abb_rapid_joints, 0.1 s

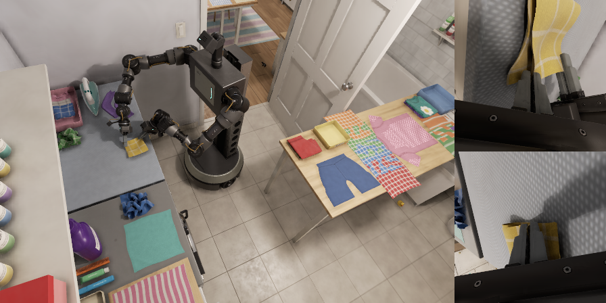R joints 88 23 -108 78 -26 2 -21, 691 -46 869, 38 60 -71, -5 -75 -66, 2. L joints 45 2 -55 99 -45 -89 -173, 591 -48 870, 76 -12 -63, 63 -5 77, 3. Torso joints 679. Base. Camera 842 1013 2238, -40 -40 -83, -80 60 9
T_ROB_R: MoveAbsJ [88.2,22.7,-107.9,78.4,-26.4,2.3,-20.7], vmax, fine, tool0;
T_ROB_R: g_MoveTo 2.3;
T_ROB_L: MoveAbsJ [45.3,1.5,-54.8,99.1,-45.1,-89.0,-173.0], vmax, fine, tool0;
T_ROB_L: g_MoveTo 2.5;
Set_torso [679.3];
Set_base [0.0,0.0,0.0];

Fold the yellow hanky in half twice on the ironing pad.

T_ROB_R: MoveAbsJ [87.5,23.2,-107.9,78.8,-25.3,1.2,-21.2], vmax, fine, tool0;
T_ROB_R: g_MoveTo 3.4;
T_ROB_L: MoveAbsJ [43.9,-0.7,-51.5,97.4,-50.6,-90.1,-173.9], vmax, fine, tool0;
T_ROB_L: g_MoveTo 3.1;
Set_base [-0.3,0.0,0.0];
